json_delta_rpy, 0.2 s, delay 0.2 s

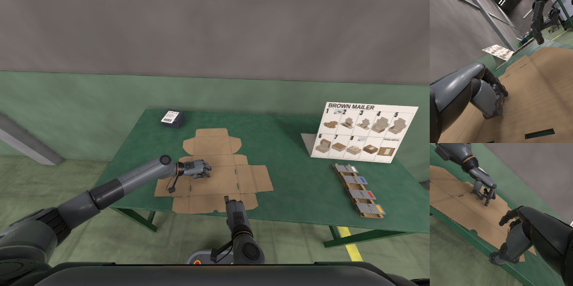R 305 -61 45, 34 1 -94, 94 5 34, 46, tips 17 4 123, 27 89 124, 6 43 75, -13 40 67. L 482 35 18, 14 -51 -85, -21 82 -53, 0, tips 23 -44 81, 23 -47 124, 6 -44 75, -13 -40 67. Base. Head 0 49. Camera 128 0 667, 66 0 -75, 0 -100 0

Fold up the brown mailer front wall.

{"right": {"grip": 0.49}, "left": {"position": {"x": 0.2, "y": 0.0, "z": -3.3}}}
